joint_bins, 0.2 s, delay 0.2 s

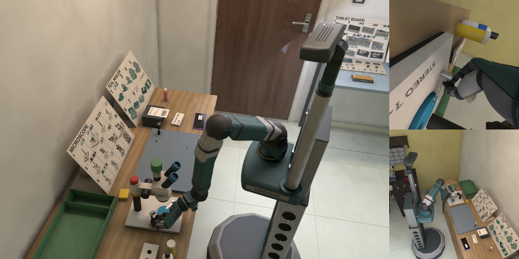R joints -49 55 121 -65 -71, 452 416 46, 87 14 -47, -15 99 2, 3, tips 17 34 124, 17 59 125, 6 45 63. Torso joints 660. Base. Camera 42 1157 1321, 23 -71 -66, -94 -34 4

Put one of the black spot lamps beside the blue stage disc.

128 128 128 128 128 0 128 128 128 128 128 128 128 128 128 128 128 128 128
